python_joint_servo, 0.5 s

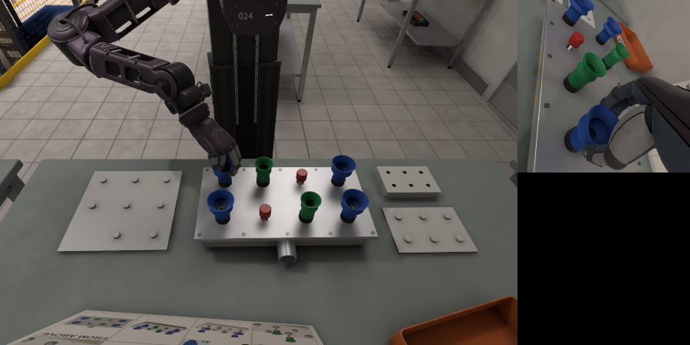R joints 54 59 -70 117 57 -49 13, 468 -139 115, 10 0 -99, 70 72 7, 34, tips 12 16 104, 21 62 105, 4 63 105, -8 36 47, -18 36 43. Torso joints 742. Base. Camera 914 -160 583, -65 15 -74, 19 98 3
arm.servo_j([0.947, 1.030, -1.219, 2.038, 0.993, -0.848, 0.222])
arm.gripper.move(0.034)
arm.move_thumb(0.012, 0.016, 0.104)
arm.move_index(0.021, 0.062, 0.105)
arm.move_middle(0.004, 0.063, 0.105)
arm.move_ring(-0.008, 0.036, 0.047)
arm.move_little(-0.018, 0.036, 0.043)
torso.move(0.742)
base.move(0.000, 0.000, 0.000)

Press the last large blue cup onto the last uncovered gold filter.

arm.servo_j([0.994, 1.042, -1.250, 2.054, 1.024, -0.860, 0.233])
arm.gripper.move(0.020)
arm.move_thumb(0.015, 0.046, 0.095)
arm.move_index(0.018, 0.046, 0.102)
arm.move_middle(0.004, 0.047, 0.100)
arm.move_ring(-0.008, 0.036, 0.048)
